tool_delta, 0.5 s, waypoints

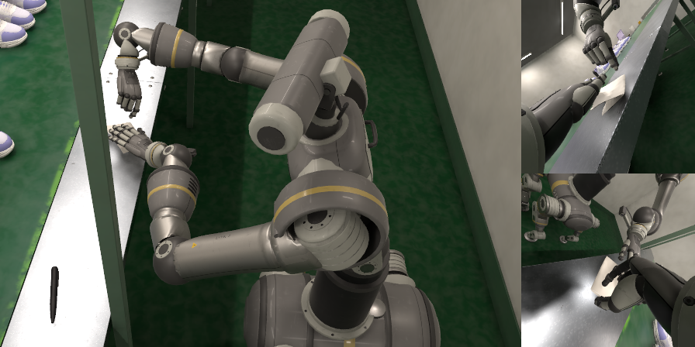R -252 1065 1203, -26 95 -16, 45 -3 -89, 11, tips 15 23 105, 18 55 105, 5 36 58, -8 34 51, -18 33 47. L -215 1106 1073, -38 89 23, 63 44 -65, 25, tips 46 -88 62, 22 -121 81, 3 -129 86, -15 -122 81, -33 -104 71. Camera 1910, 8 73 68, 99 -11 0

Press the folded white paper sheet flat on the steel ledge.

R501503505500500500501t500500500i500500500m500500500r500500500l500500501 L509490538502501502501t500500500i500500500m500501500l500500500
